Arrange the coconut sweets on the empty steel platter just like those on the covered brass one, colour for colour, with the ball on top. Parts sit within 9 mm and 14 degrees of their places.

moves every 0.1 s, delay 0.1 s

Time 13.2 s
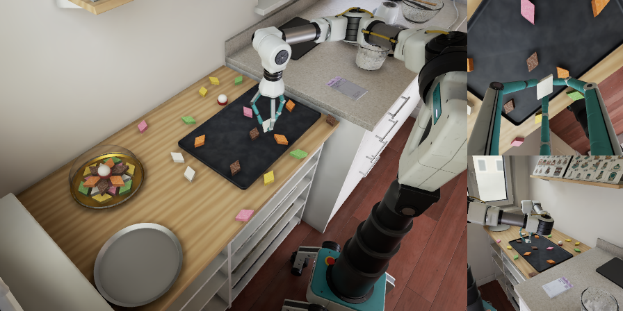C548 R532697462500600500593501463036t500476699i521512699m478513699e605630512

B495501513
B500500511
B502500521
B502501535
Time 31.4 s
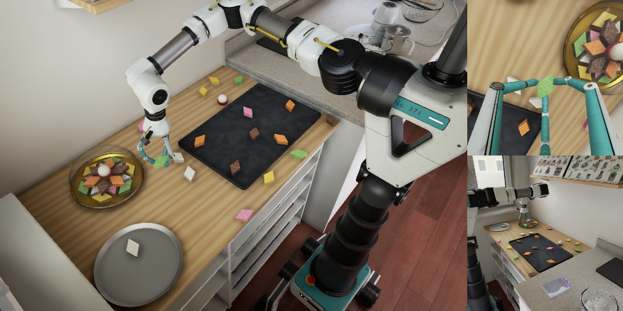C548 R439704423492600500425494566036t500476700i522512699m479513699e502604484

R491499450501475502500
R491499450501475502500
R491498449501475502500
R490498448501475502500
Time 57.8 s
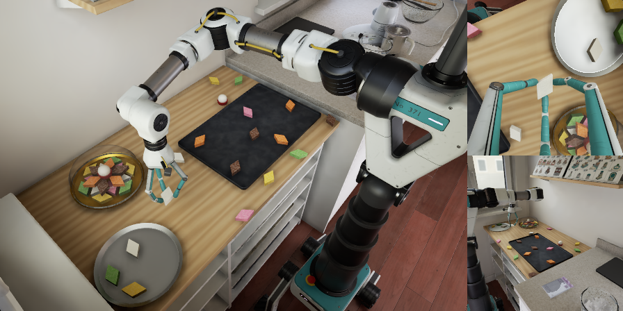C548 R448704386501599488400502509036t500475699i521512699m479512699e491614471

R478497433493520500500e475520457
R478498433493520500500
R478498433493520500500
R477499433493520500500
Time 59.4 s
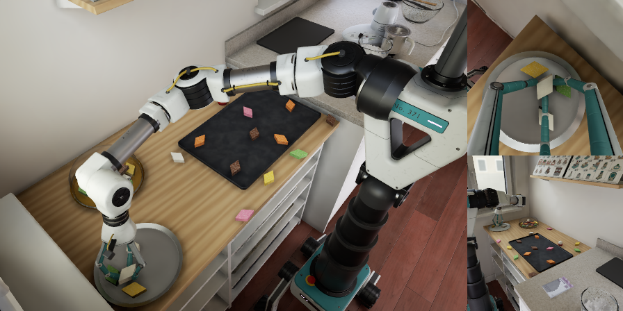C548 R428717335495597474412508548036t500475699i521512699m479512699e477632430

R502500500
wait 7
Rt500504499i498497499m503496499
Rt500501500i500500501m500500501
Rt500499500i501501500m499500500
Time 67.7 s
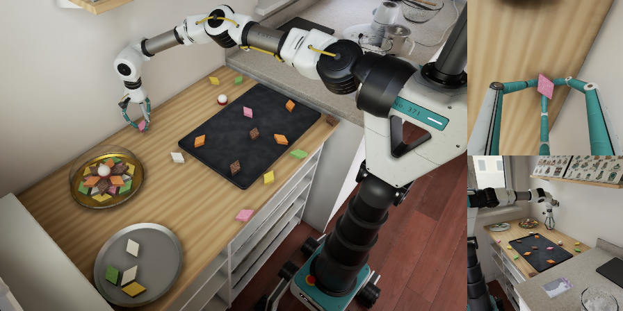C548 R410721489497600503438496578035t500477699i522513699m479510699e497613478

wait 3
R503497498
hold
Rm508500498
R503498499
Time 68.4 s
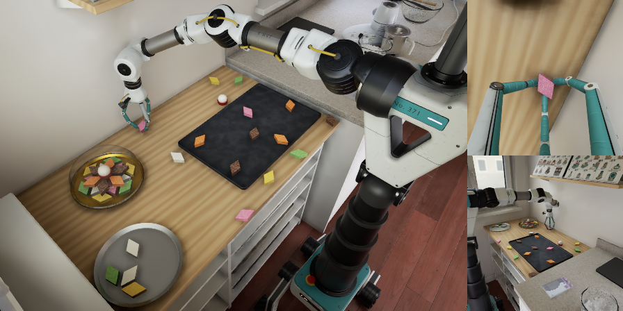C548 R410720488497600503438496578035t500477699i522513699m479511699e497613478

hold
hold
R503495499
R503491498
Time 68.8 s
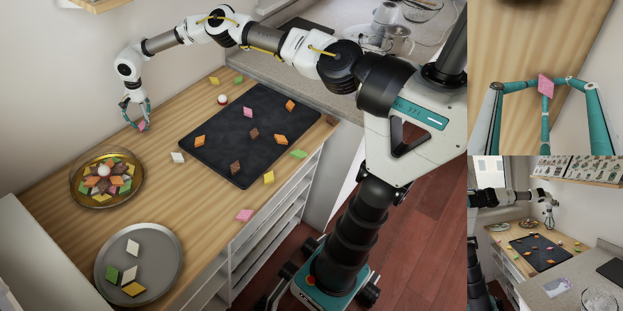C548 R410720488497600503438496578035t500478699i523513700m480512699e497612479

R505483497
R508476494m506500499
R514468488500499501500
R520464478499498501500
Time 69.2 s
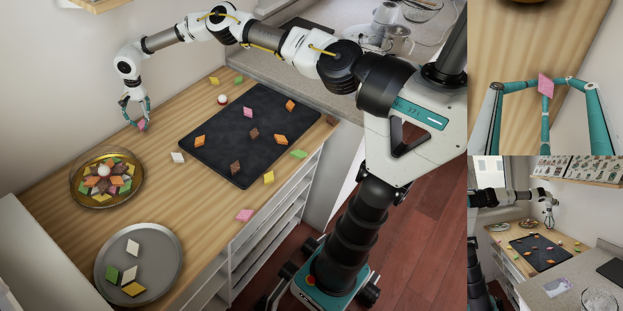C548 R411716487497600503438496578035t500478699i523513700m480512699e500609481

R528464467499496502500e524478523
R534467459499495502500
R539476452499494502500
R543484449498494502500
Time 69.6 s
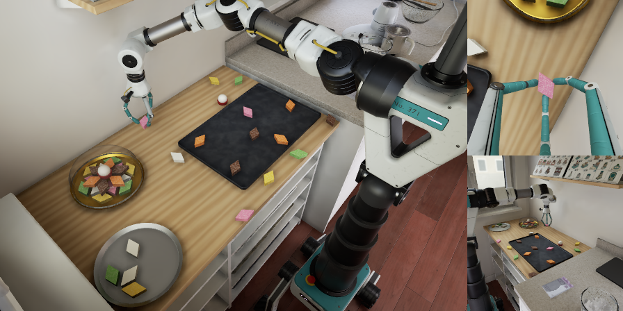C548 R419706478494600502435495576035t500478699i523513700m480512699e509600489

R543492445498493502500
R542497442498493503500
R536499439498493503500t500504500i488494497e507496504
R531500437498493503500
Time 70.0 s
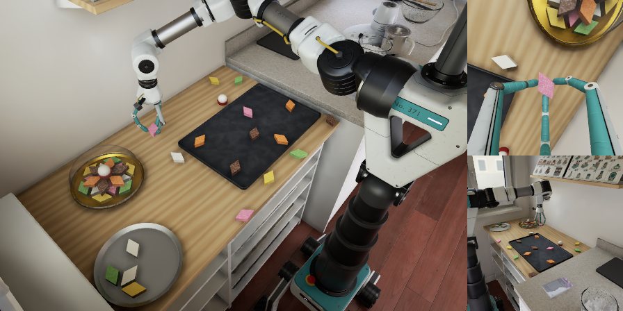C548 R431704461491600501430493571035t500478699i523513700m480512699e514595493

R526500434498493503500
R524499432498493503500
R523500431498493502500
R522499431498493502500
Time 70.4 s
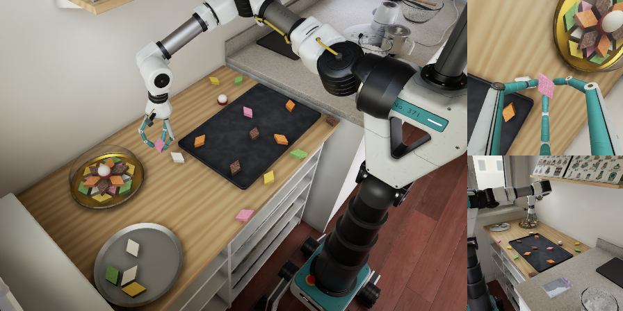C548 R439704441487599498425492566035t500478699i523514700m480512699e513596492

R521498432498493503500
R519498432498493503500
R513497431498493503500
R507497430499493503500
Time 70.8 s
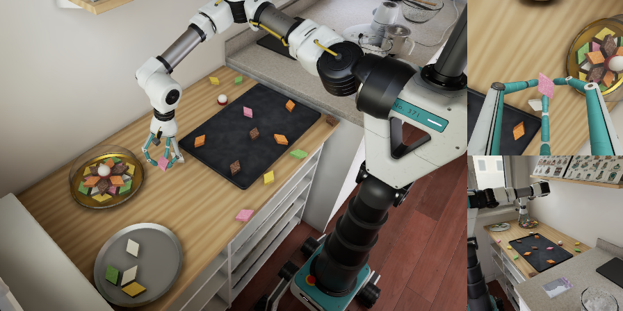C548 R444704420485599495421491560035t500478699i523514700m480512699e506601487

R502498429499493503500
R500499430499493504500
R499499430499493504500
R499498430498493504500e469526461
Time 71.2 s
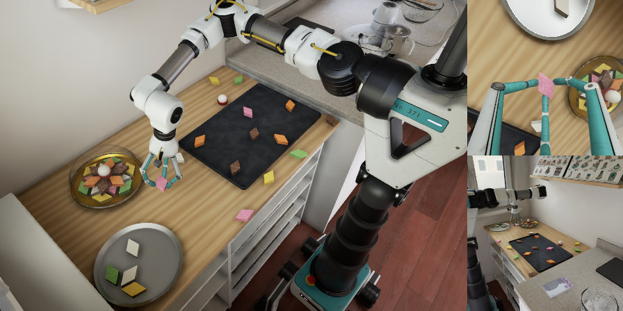C548 R444704398482598493417489554035t500478699i523514700m480512699e496610478

R498498430498493504500
R497498430498493504500
R498498430499493504500
R499498429499493504500
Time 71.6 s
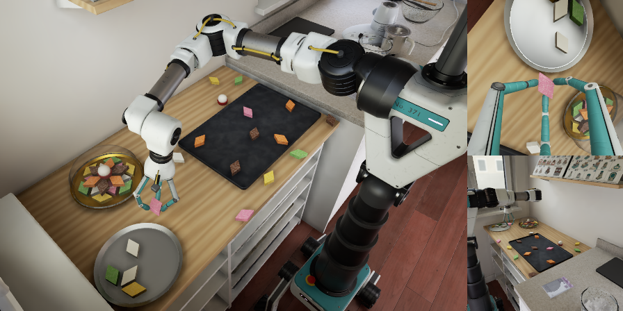C548 R443704377479597490413486548035t500478699i523514700m480512699e487618464

R499498429499493504500
R499500429498493504500
R498506433499494503500e482518447
R498512438499495503500
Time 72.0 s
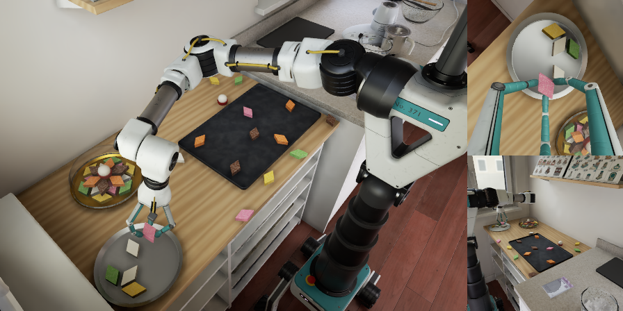C548 R442704355477596487410484542035t500478699i523514700m480512699e480625447

R499518448
R500522460
R501523474
R501523485
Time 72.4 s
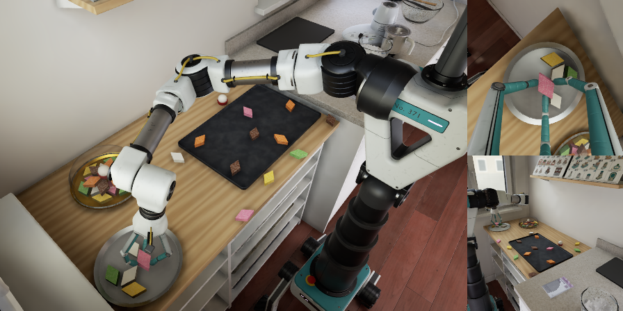C548 R441710339476596486409482538035t500478699i523514700m480512699e477630434

R502520492
R502516497
R502511499
R502507499
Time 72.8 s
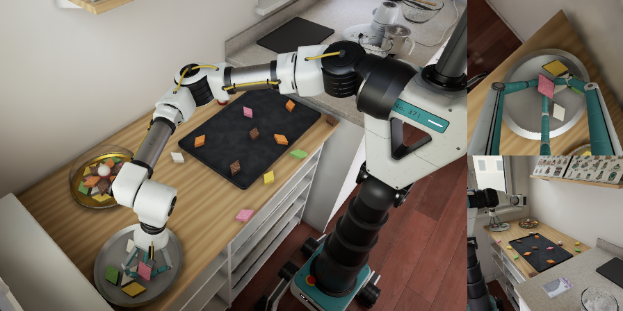C548 R441716336475596486409482538035t500478699i523514700m480512699e477632432

R502504500
hold
R501500500
hold
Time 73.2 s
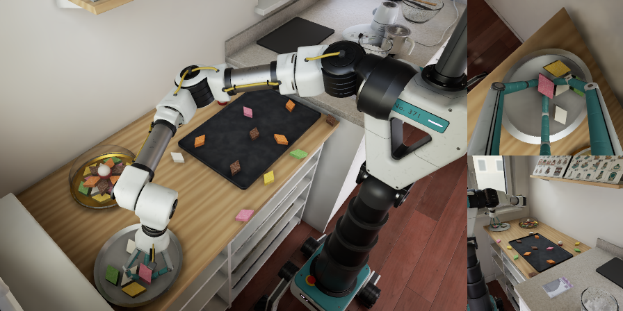C548 R441718336475596486409482538035t500478699i523514700m480512699e477633432

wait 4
R501499501
hold
hold
hold
R500499500t500503499i491495498m505500499
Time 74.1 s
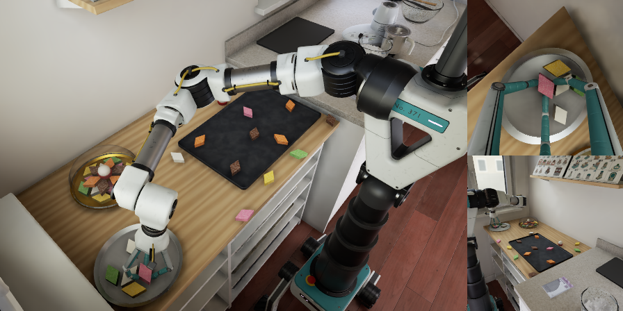C548 R441718336475596486409482538035t500478699i523514700m480512699e477633432

Rt500501500i497498500m502500500
Rt500499500i501500500m499500500
Rt500498500i501500500m499501500
Rm499501500
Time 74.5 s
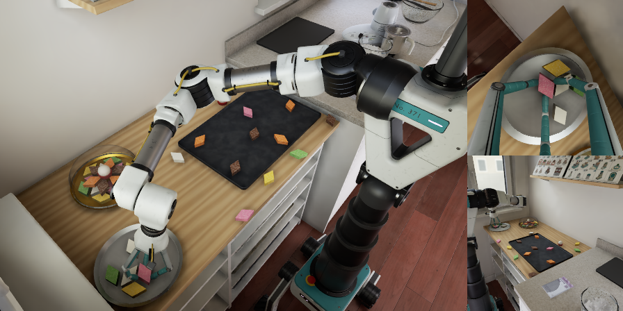C548 R440719336475596486409482538038t500476699i525514700m479512699e477633432

hold
Rt500498500i502501500m498501500
Rt500496500i503502500m496502500
Rt500495500m497502500
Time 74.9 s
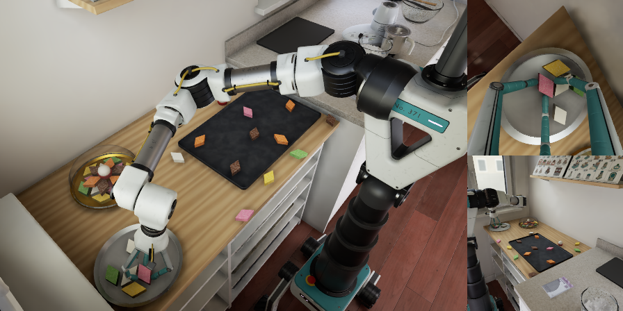C548 R440718336475596486409482538043t500474699i526515700m476514699e477633432

Ri500500499m498501500
hold
Ri499499500
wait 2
R502495500
R502492500t500497500i502501500m497501500
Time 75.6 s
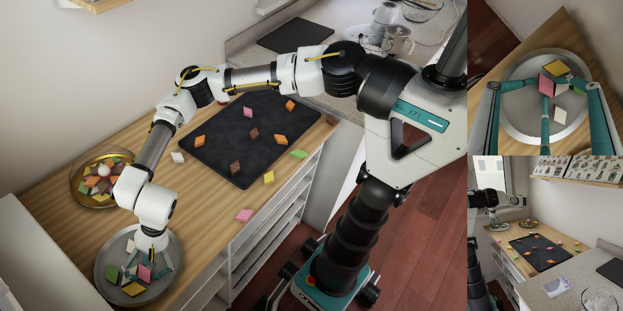C548 R440718336475596486409482538047t500470699i526515700m475515699e477633432

R502483501t500495500i504502500m496502500
R502476505500502500500
R503469516500505499500m498501500
R503467528499509498500
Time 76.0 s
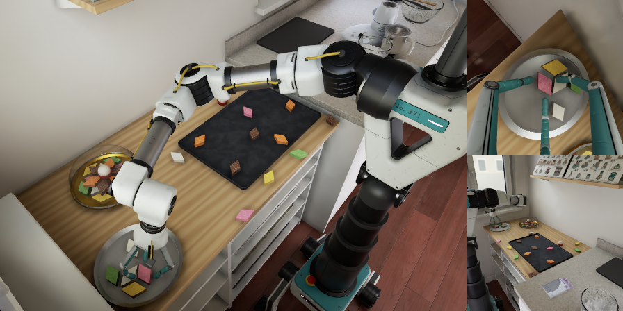C548 R441713337475596486410482540056t500465699i530517700m471517699e477631434

R504469540499514497500
R505474546499518497500
R505482548499521496500
R505490547499523496500
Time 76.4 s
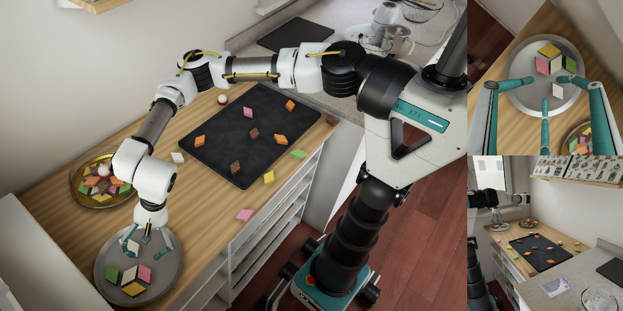C548 R441704350476596489417486555056t500465699i530517700m470517699e479626445

R504495545499524495500
R504496544498525496500
R505497544498525496500
R506498545498525496500
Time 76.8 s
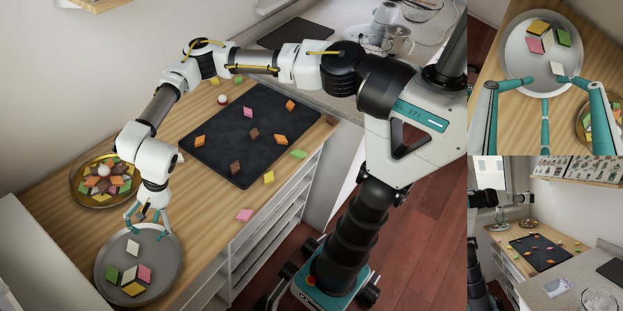C548 R442703364478597493434490574056t500465699i530517700m470517699e483622455

R506499546499524495500
R505498546499524495500
R504499546499524495500
R504499545498524496500
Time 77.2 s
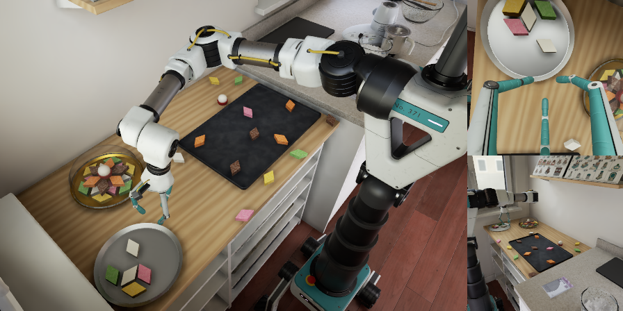C548 R444704379481598497455495589056t500465699i530517700m470517699e487618464

R504499545498525496500
R505500544498525496500
R505500544498525496500
R505499544499524496500
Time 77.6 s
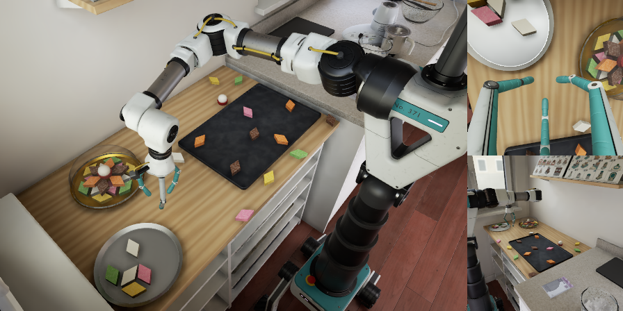C548 R445704393485599499479498598056t500465699i530517700m470517699e492614472

R505499545499524495500
R504498545498524495500
R504498545498525495500
R504498545498525496500
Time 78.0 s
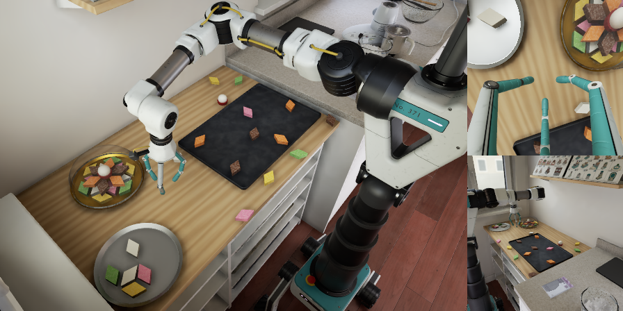C548 R446704407490599500505500600056t500465699i530517700m470517699e498608480

R504498544498524496500
R505498544499524496500
R505499543499524496500
R505499544499524496500
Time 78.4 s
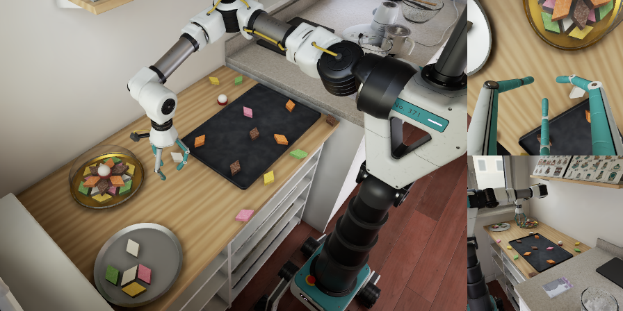C548 R447704420494600501530501595056t500465699i530517700m470517699e504602485

R504499544498524496500
R505501546498523496500
R505507548498519497500e519488514
R505515550499513498500
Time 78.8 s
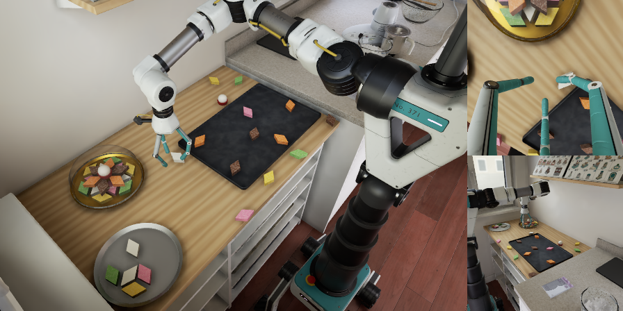C548 R449705434499600500553501585056t500465699i530517700m470517699e510597490

R504522542
R504527533
R503527518
R502526509
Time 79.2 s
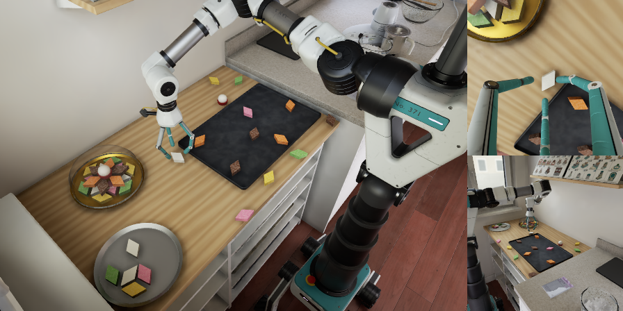C548 R449712446500600499558501582056t500465699i530517700m470517699e513595492

R501521503
R501517500
R501511500
R502508499
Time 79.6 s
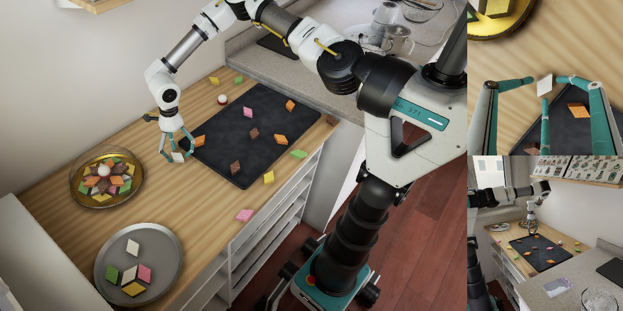C548 R449719447500600499558501582056t500465699i530517700m470517699e511597490

hold
hold
hold
hold
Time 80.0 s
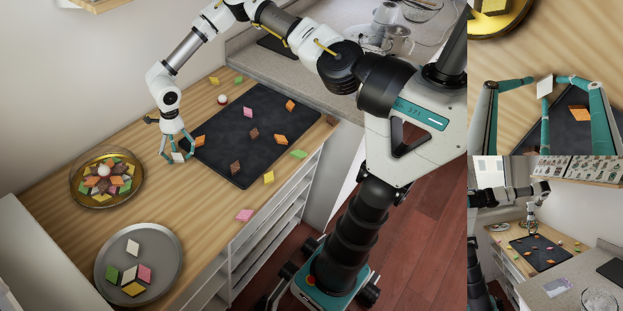C548 R450720446499600499558501582056t500465699i530517700m470517699e510598490

Rt500503500i497499500m502499500
Rt500505500i495497500m504498500
Rt500505500m504498500
Rt500505500i495497500m504498500
Rt500505500i495497500m504498500
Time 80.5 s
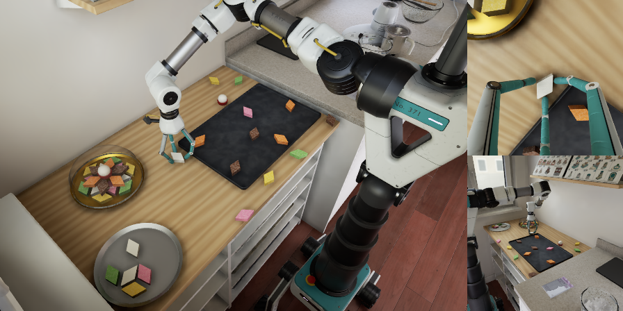C548 R450720446499600499558501582044t500472699i524514700m475515699e510598490

Rt500505500i495497500m504498500
Rt500505500i495497500m504497500
Rt500500499i500500499m504497500
Rt500504499i495497498m504497499
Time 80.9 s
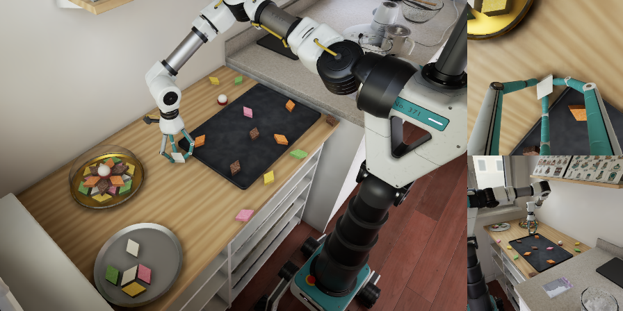C548 R450720446499600499558501582038t500475700i522512700m478513700e510598490

Rt500508498i490494497m508495497
Rt500506499i493496498m504497498
hold
Ri495495499m504497499
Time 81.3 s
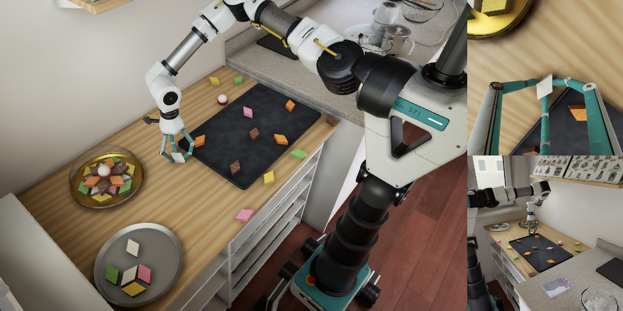C548 R450720446499600499558501582036t500475699i520512699m478513699e510598490

Rm505496499
hold
hold
R501496500t500506498m505496498
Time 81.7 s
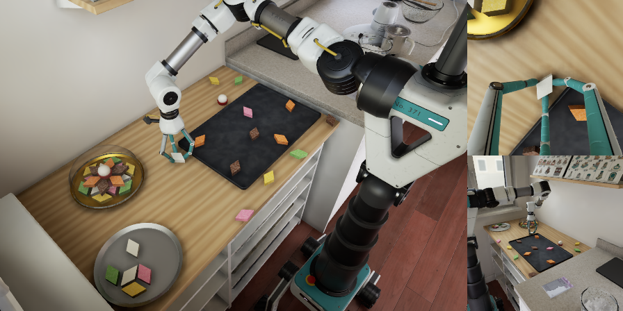C548 R450720446499600499558501582036t500475699i520512700m479513699e510598490

R501492499i495494498
R502483498i494494498
R502474495t500507499m505495499
R502466485499499500500
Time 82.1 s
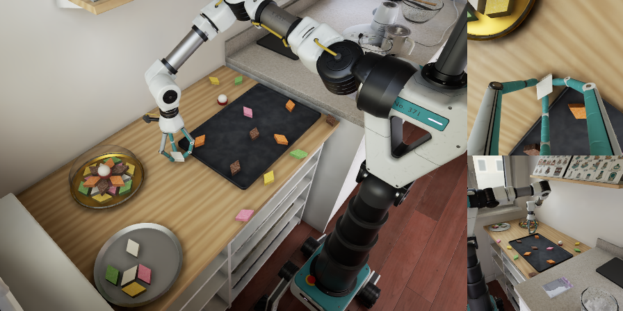C548 R450717446499600499558501582036t500475699i520511700m479513699e511596491

R502462472499497500500
R501464457498494500500m506495498
R500470445497492500500
R500479436496489501500i493494497m506494498
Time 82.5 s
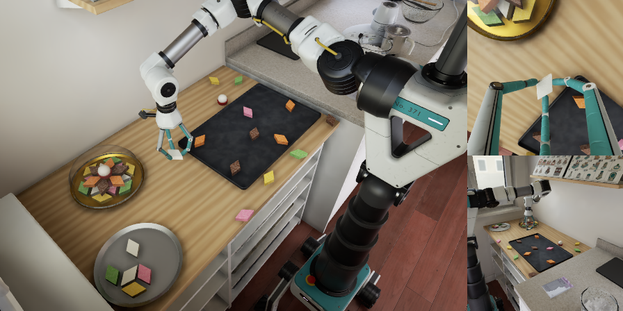C548 R449706435499600497554503584036t500475699i520511700m479513699e511596490

R500488430495487501500
R499494428495485502500
R498497427495485502500t500508498i494494498
R498498428494485502500
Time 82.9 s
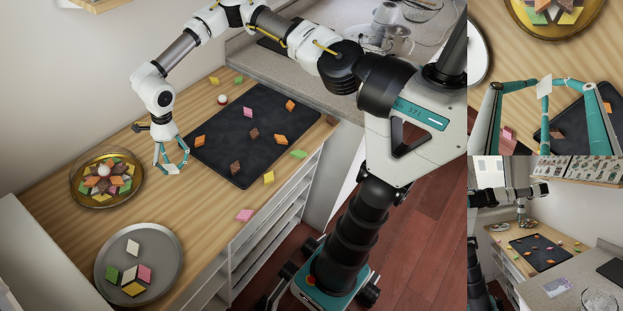C548 R449704414499600492541508591035t500475700i520511699m479512699e503603484

R498498428494485502500
R498498429494484502500
R498499429494484502500
R497499429494484502500
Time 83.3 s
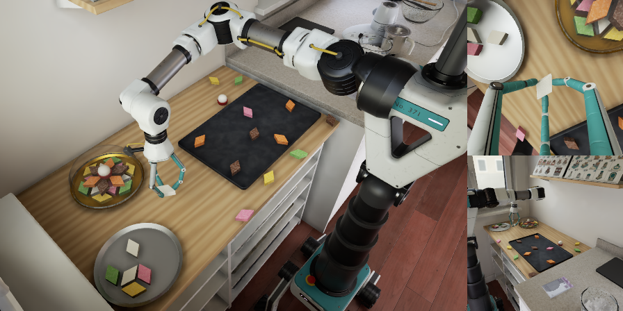C548 R447704391499599486525514596035t500475699i520511699m479512699e494612475

R497499429494485502500e473525458
R497498429494485502500
R497499429494485502500
R498505431495487502500
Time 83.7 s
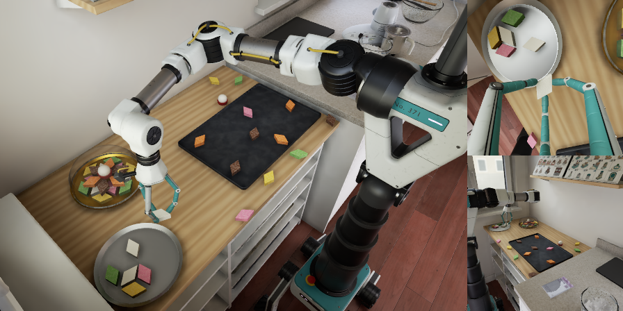C548 R446704369500598480509520597035t500475699i520511699m479512699e486619462

R498511435496489502500
R498518445
R499522457i495494499m505494498
R500524472
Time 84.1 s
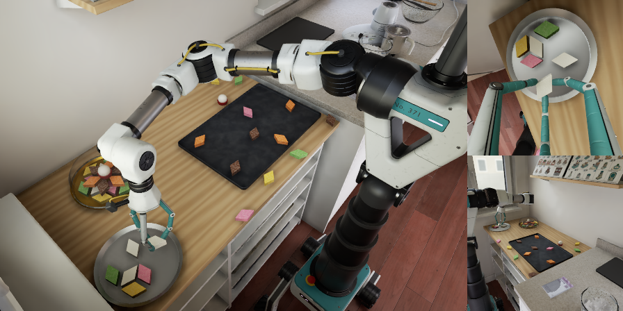C548 R445708351501597477500523597036t500475699i520511699m479512699e480626448

R501523484
R502520492
R502517497
R501512499
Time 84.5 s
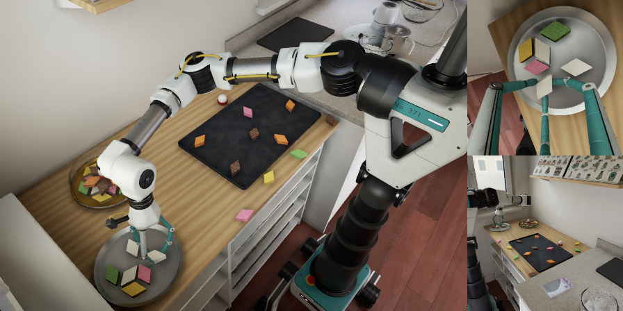C548 R444715347501597477499523597036t500475699i520511700m479512699e480630443

R501508499
R501504500
hold
hold
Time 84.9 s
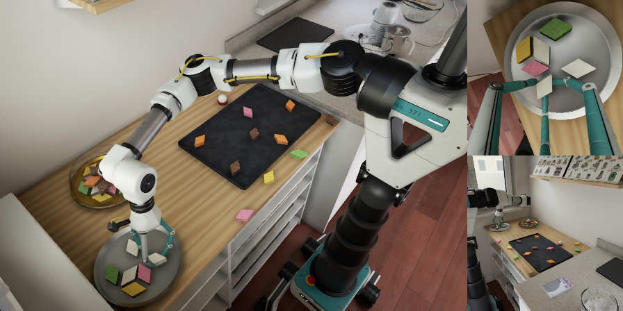C548 R444718347501597476499524597036t500475699i520511700m479512699e480631443

hold
Rt500506498i496495498m504495498
Rt500502500i499498500m501498500
Rt500499500i501500500m499500500
Rt500499500i501501500m499501500
Rt500499500i502501500m498501500
Rt500498500i502501500m498501500
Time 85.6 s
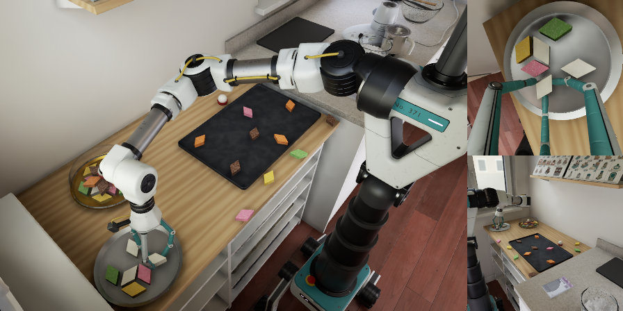C548 R444718347501597476499524597040t500473700i522512700m477513699e480631443

Rt500497500i503502500m497502500
Rt500498500i504503500m498501500
hold
hold
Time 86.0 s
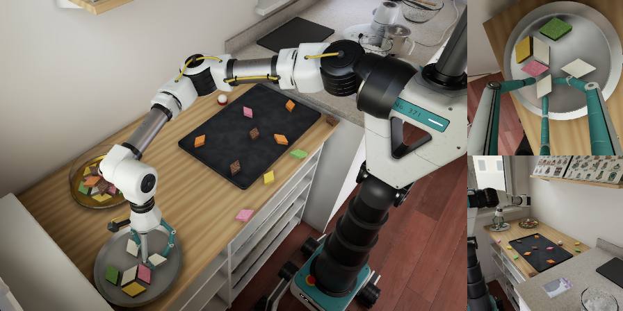C548 R444718347501597476499524597047t500470700i526515700m475515699e480631443

Rm499500500
R502499500
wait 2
R502496500
R502492500t500498500i502501499m498502500
R503483501t500496500i503502499m496503500
R505476504501501500500t500496500i503502500
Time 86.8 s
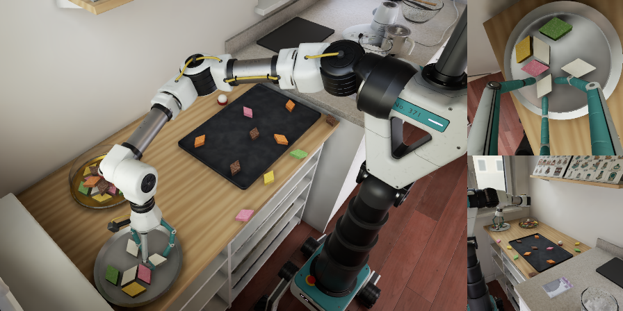C548 R444717347501597476499524597050t500469700i527516699m473516699e480630443

R509470515501503499500m498501500
R514468528501505499500
R520470542502508499500
R525475552502510499500
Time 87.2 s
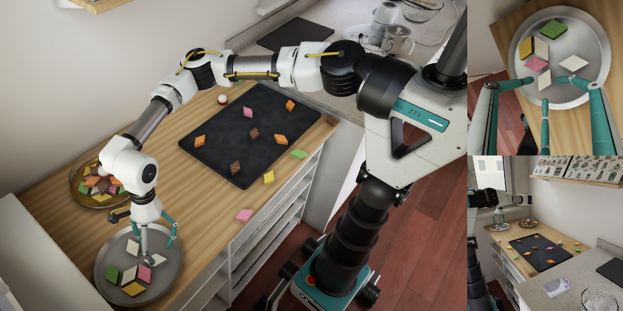C548 R447709351500597477503523597056t500466700i530517700m470517699e482625451

R528483558503512498500
R529491562503513498500
R531496564503513498500
R532498565503513498500
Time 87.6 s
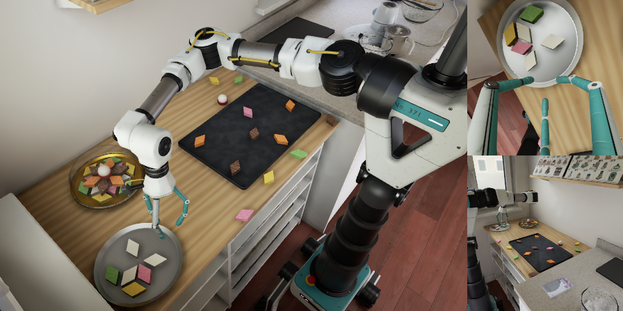C548 R454704369499598480515520597056t500466700i530517700m470517699e489617467

R534498566503512498500
R534498566503512498500
R533498566503512498500e541461544
R532498565503513498500
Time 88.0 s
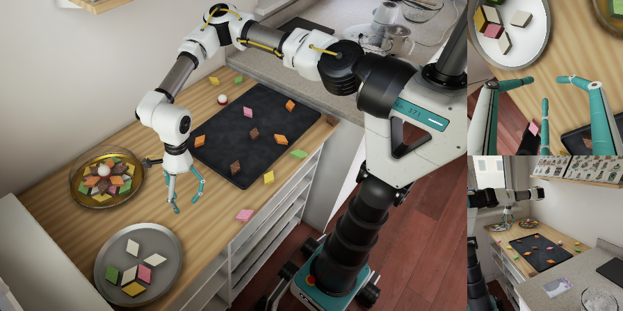C548 R464704390497598483528517594056t500466700i530517700m470517699e500605482

R531497565503513498500
R531498566503513498500
R530498567503513498500
R530498567502513498500e552463527
